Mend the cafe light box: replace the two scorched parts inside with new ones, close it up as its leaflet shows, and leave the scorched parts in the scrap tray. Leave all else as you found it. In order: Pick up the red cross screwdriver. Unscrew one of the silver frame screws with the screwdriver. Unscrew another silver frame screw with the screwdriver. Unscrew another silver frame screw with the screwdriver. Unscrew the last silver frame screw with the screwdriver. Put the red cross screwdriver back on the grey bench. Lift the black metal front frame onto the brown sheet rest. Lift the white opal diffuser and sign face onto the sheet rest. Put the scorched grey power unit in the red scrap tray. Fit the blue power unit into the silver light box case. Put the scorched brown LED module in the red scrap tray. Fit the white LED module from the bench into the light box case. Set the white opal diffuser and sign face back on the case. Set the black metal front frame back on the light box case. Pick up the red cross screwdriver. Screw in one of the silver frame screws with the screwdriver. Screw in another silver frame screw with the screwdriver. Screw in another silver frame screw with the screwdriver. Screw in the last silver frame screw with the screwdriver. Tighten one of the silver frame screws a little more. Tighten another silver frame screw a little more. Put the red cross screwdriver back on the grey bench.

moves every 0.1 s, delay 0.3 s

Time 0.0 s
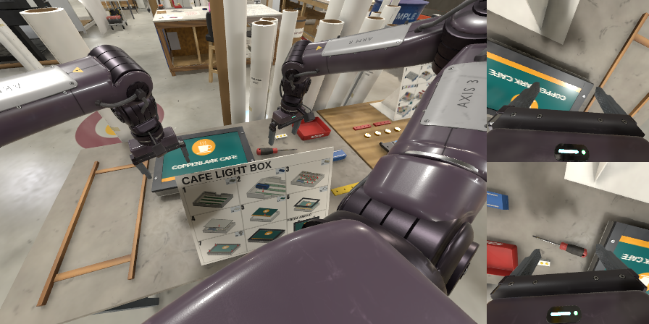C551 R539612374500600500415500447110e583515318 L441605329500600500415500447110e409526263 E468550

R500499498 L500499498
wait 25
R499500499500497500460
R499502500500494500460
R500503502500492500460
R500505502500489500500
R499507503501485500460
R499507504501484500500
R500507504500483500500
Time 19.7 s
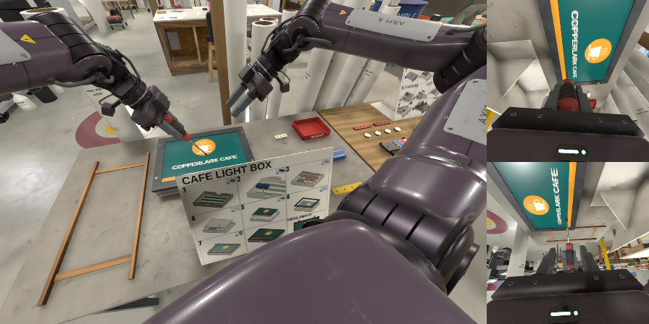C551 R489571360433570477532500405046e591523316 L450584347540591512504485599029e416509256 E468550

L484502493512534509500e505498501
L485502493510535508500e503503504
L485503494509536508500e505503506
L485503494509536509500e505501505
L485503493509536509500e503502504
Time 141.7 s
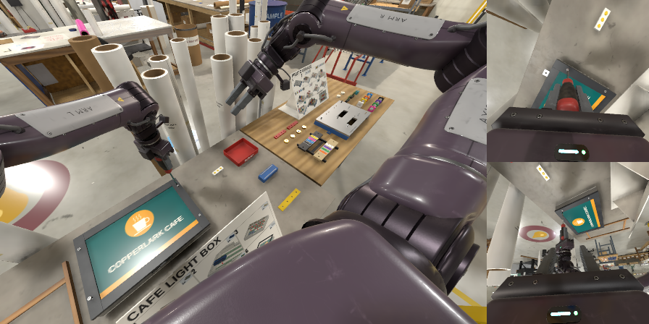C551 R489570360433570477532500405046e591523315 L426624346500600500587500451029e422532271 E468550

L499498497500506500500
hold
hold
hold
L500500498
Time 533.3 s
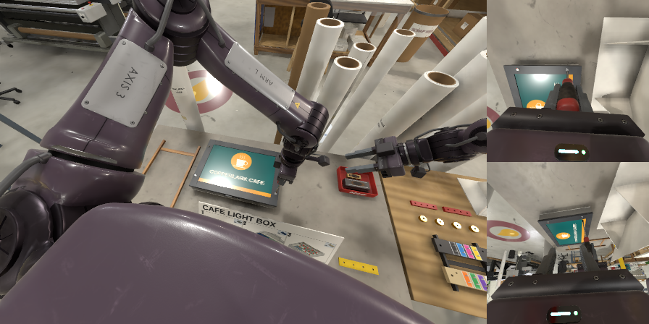C558 R585615323432570522469499405047e626554231 L535636318500600500496500400029e472525325 E523557

L499500499500449500500
L498500499500448500500
L499499500500449500500e498513504
L499499500500449500500
L499499499501449500500
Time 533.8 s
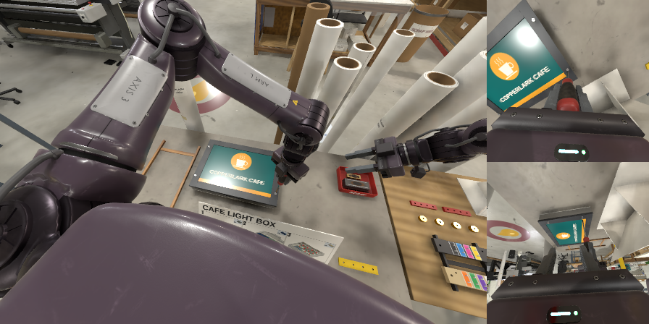C558 R585616323432570522469499405047e625554231 L535636318500600500575500434029e469534329 E523557

L498500499501449500500e499510502
L498499500500448500500e501501500
L498499500500448500500e501500499
Re499499504 L498499500500449500500e501498499
L498499499500449500500
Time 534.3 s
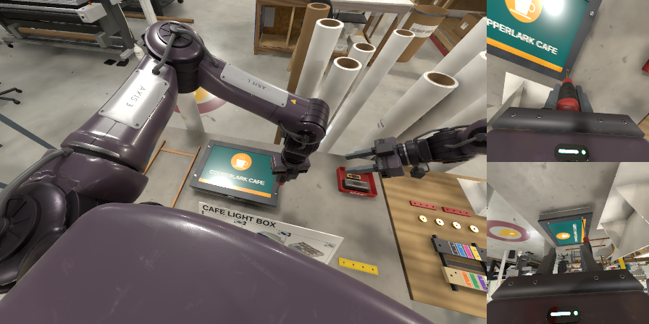C558 R585616322432570522469499405047e626554231 L535636318500600500594500535029e468538330 E523557

L499499500500449499500e501500500
L497500499500449500500e501500500
L498499500500449500500e501500500
L498500499500452500500e501500500
L498499499500458500500
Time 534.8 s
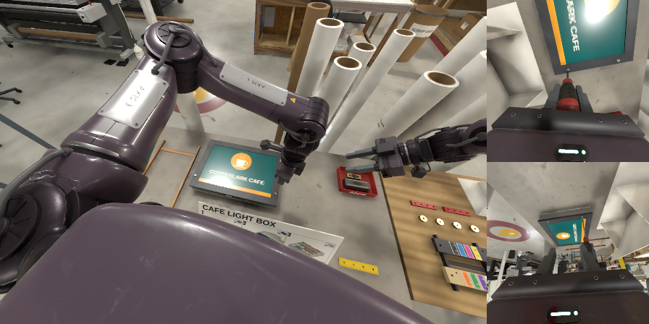C558 R585615322432570522469499405047e626553231 L535636319500600500533500594029e467538330 E523557

L498499499500466500500e500503500
L498499500500472500500e502496499
L498498499500480500500
L499499499500488499500
L498500499500494499500
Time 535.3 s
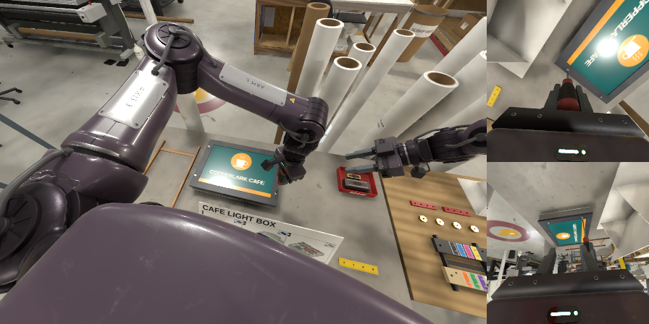C558 R585615322432570522469499405047e626553231 L535636319500600500456500590029e467538330 E523557

hold
L498499499
hold
hold
L498500499
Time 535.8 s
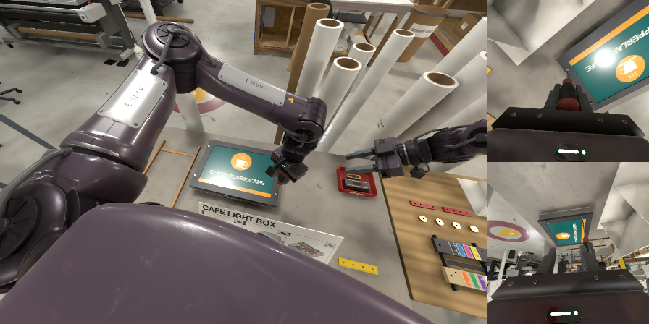C558 R585616322432570522469499405047e626553231 L535636318500600500442500581029e467539331 E523557

L498501498
L498503498
L498503499
L498503499
L498503499
L499503499
L499502499
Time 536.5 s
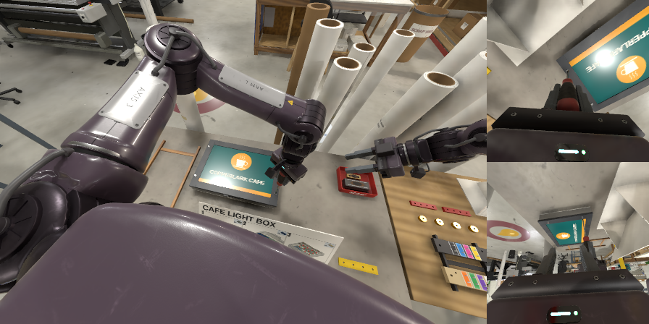C558 R585616322432570522469499405047e626553231 L534638318500600500442500581029e467540331 E523557

L498503499500504500500e504498498
L498503499500510500500
L498503499500517500500
L498503499500524500500
L498503499500532500500
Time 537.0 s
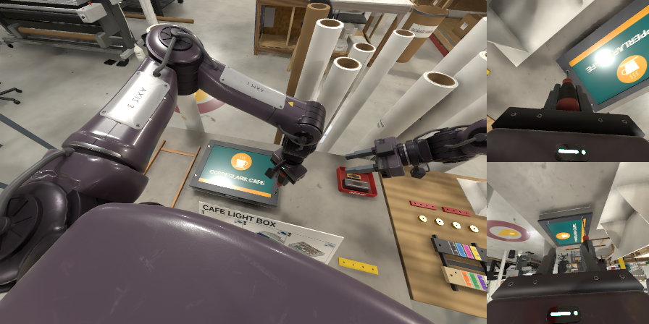C558 R585615323432570522469499405047e626553232 L535638318500600500445500584029e468538331 E523557

L498501499500539501500e507490496
L498502498500546501500
L498502498500550501500e509487494
L498501498500552501500
L498501499500552501500
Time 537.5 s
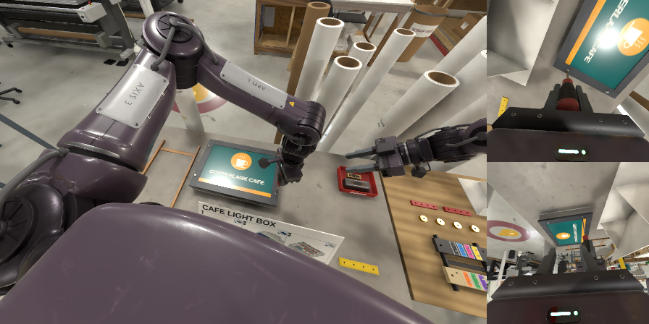C558 R585615323432570522469499405047e626553231 L535638318501600501500499600029e470533329 E523557

L498501499500552501500e510486493
L498501498500552500500
L498501498500552500500e511486491
L498500498500552501500
L498501498500552501500
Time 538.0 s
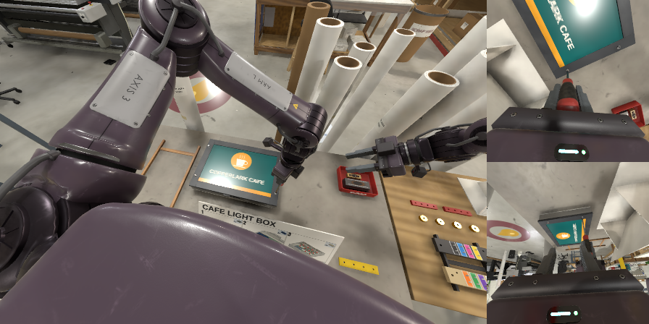C558 R585615323432570522469499405047e625553231 L535639318500600500583499556029e473526325 E523557

L498501498500551500500e507495495
L498501498500551500500e504498497
L498500498499552500500e503501499
L498500499499552500500e501503501
L498500498499551500500e502501500
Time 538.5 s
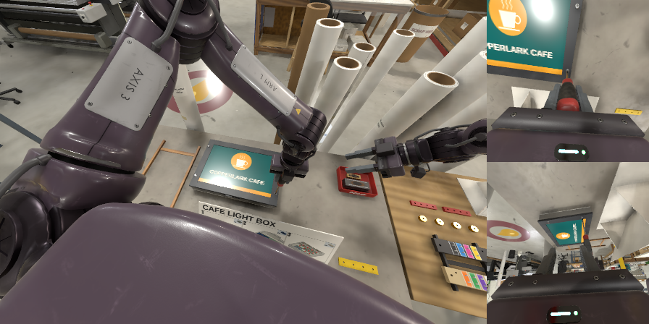C558 R585616323432570522469499405047e625553232 L535639318500600501593500462029e477520322 E523557

L498500498500551500500e501502500
L498500498500552500500e502502500
L498500499499551500500e501502500
L498500499499551501500e501502501
L498500499499547500500e501502500
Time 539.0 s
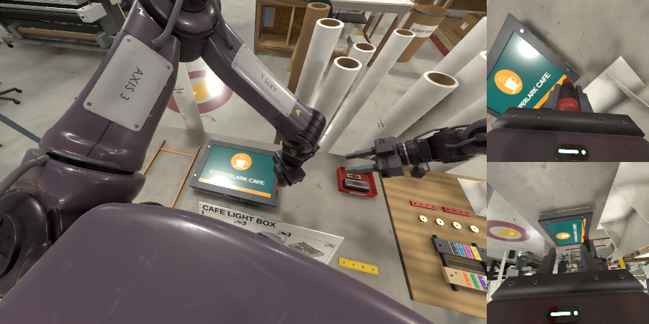C558 R585616323432570522469499405047e626553231 L535639318500600501510501401029e477520321 E523557

L497500499499542500500e500502501
L497500498499535500500e500504502
L498500498499528500500
L498500498499520501500
L498500498499512501500e501504501
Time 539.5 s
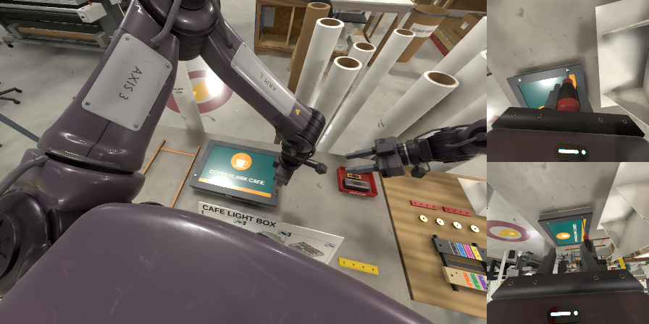C558 R585615323432570522469499405047e625553231 L535639318500600501437501422029e476519321 E523557

L498500498499506500500
hold
hold
hold
L498498498
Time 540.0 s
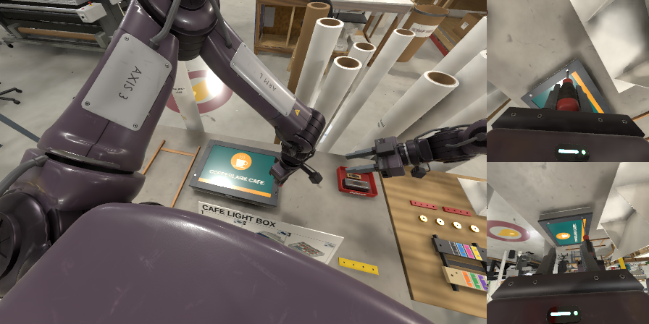C558 R585615322432570522469499405047e625553231 L534638318500600502418501442029e476519321 E523557

L498496498
L498493498
L499493499499499501500
L499495500500495500500
L499498500500490500500
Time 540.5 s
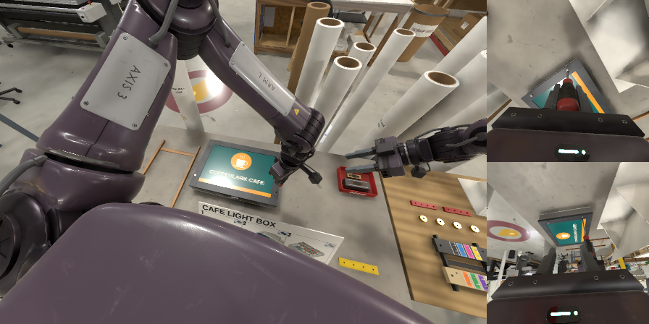C558 R585615322432570522469499405047e625553231 L534638317500600501419500442029e475518321 E523557

L499499500500484500500
L499499500500477500500
L499499500500468500500
L499499499501461500500
L499500499501455499500
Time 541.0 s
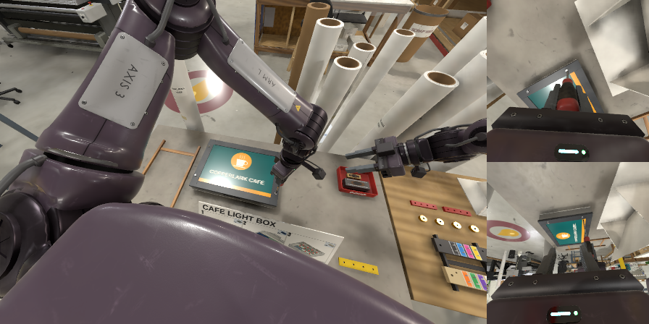C558 R585615323432570522469499405047e626553231 L535636318499600500431499427029e475520322 E523557

L499500499500451499500
L499499499500449500500
L499499499500449500500
L499499499500449500500e498513505
L499499500500448500500
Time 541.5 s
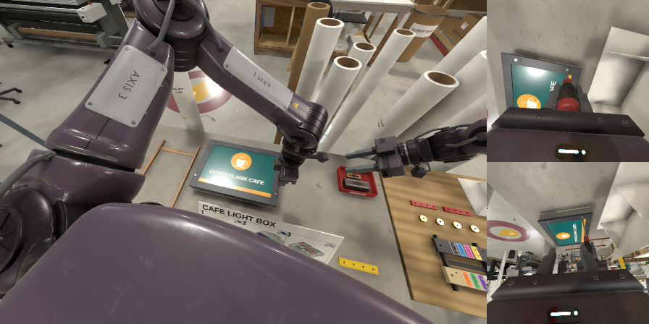C558 R585615323432570522469499405047e626553231 L535636318500600500516500401029e471528327 E523557

L499499500500448500500
L499499499500449500500
L499499500501449500500
L498500500500449500500e499511502
L498500500500449500500e501501500
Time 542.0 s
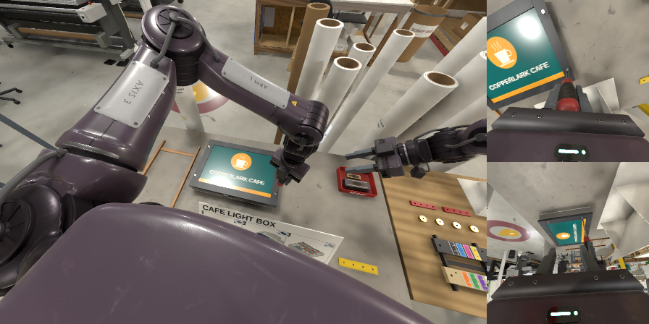C558 R585616322432570522469499405047e626553231 L535637318500600500587500450029e468536330 E523557

L498498500500449500500
L498498499500448500500e501500500
L498500500500448500500e502499499
L498499500500449500500e502498499
L498499499500449500500e501500500
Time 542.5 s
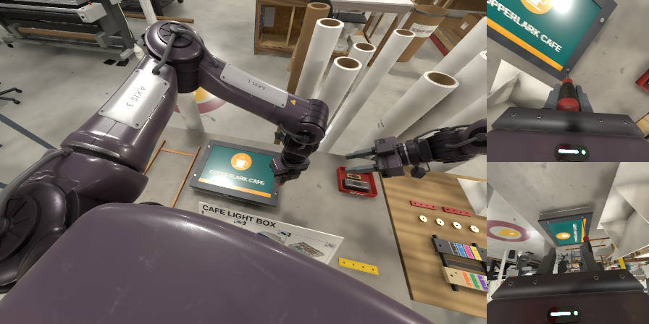C558 R585616322432570522469499405047e626553231 L535636318500600500590500544029e468539330 E523557

L498499500500449500500e500502500
L497499500500449500500e501500500
L498498499500453500500
L498499499500458499500e500501500
L497500499500465500500e501497499
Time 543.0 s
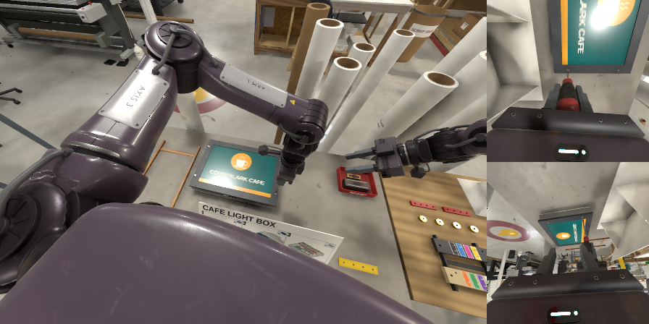C558 R585615322432570522469499405047e626552231 L535636318500600500514500599029e467538330 E523557

L497499500500472500500
L498499499500480500500
L499500499500488500500
L499499500500494500500
hold
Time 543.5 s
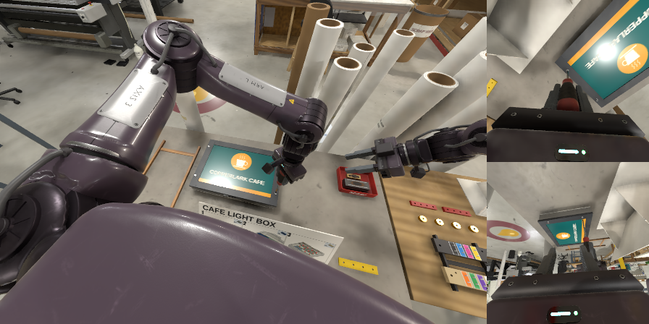C558 R585616322432570522469499405047e626553231 L534637318500600500446500584029e467540331 E523557

L498499499
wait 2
L499500499
L499501500
L499502500
L499503499
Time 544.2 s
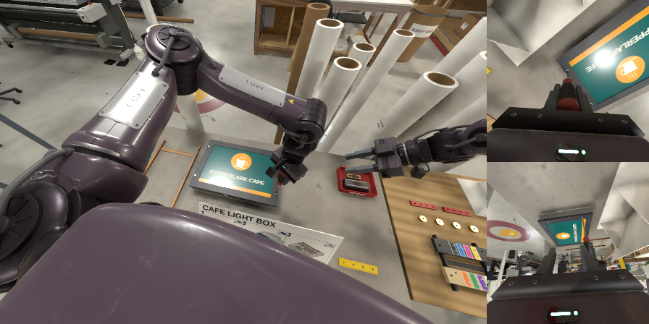C558 R585616322432570522469499405047e626553231 L534637318500600500442500581029e467540331 E523557

L499504499
L499504499
L499503499
L498502498500501500500
L498502498500505500500e503498499
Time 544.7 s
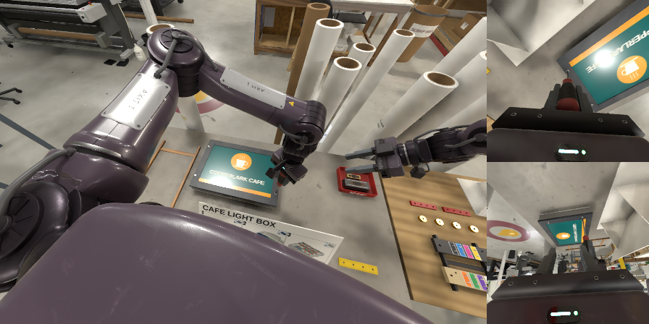C558 R585616322432570522469499405047e626553231 L535639318500600500442500581029e468541331 E523557

L499502498500509500500
L499501499499516500500
L499501499499524500500
L499502499499532500500
L499502498500540500500e505489496
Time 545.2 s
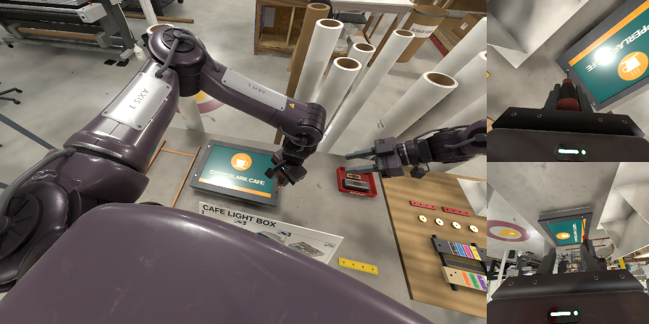C558 R585616323432570522469499405047e626553232 L535639319500600501450499587029e469540331 E523557

L499502498500546499500
L499501499500550500500
L499502499500552500500e508486495
L499502499500552500500
L499502498500552500500
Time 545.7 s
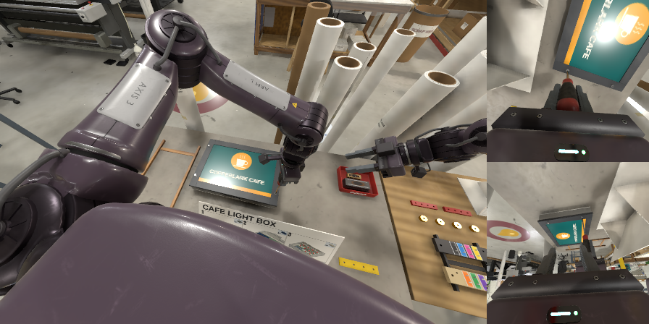C558 R585615323432570522469499405047e626553232 L535638319500600501528499596029e471533329 E523557

L499502498500552500500e509487492
L498502498500552499500
L498502498500552499500
L499502498500552500500e511486490
L499502498500552500500e509491492
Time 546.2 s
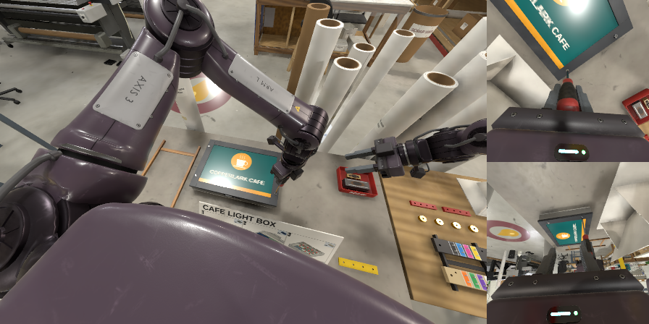C558 R585616323432570522469499405047e626553232 L535639319500600500592500539029e475525325 E523557

L498502498500552500500e504497496
L498502498499552500500e501502500
L498502498499552499500e501501501
L498502498499552499500e501502501
L498502498499552499500e501504501
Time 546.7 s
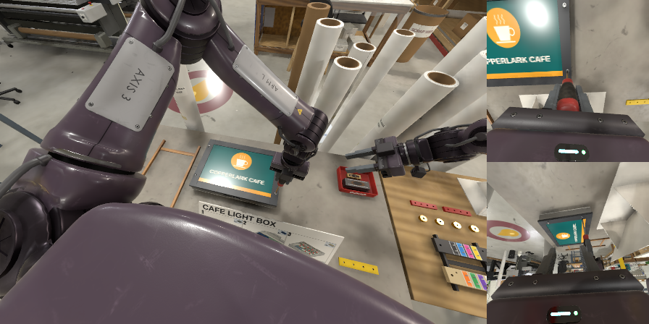C558 R585615323432570522469499405047e626553232 L535638318499600501578501437029e477520322 E523557

L499502498499552500500e502502500
L499502498499552500500e501503501
L499502498499551500500e499506503
L498502499499548499500e499504503
L497502499499543499500e499503502
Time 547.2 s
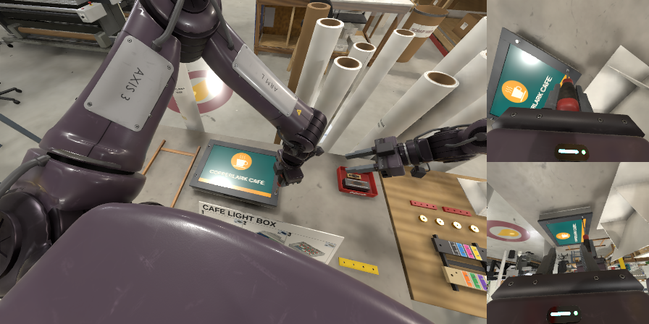C558 R585615323432570522469499405047e626553232 L535639318499600501491501400029e478520321 E523557

L498502499499536499500e499505503
L499502498499528500500
L499502498499520500500
L499502498499513500500
L499502498499507500500
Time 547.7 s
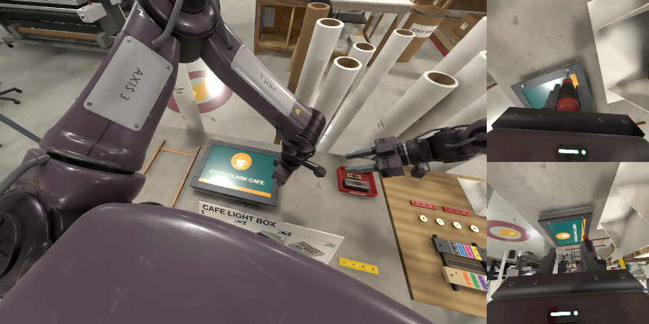C558 R585616323432570522469499405047e626553232 L535639318500600501430500429029e477520322 E523557

hold
hold
L499499498
L499497498
L499494498
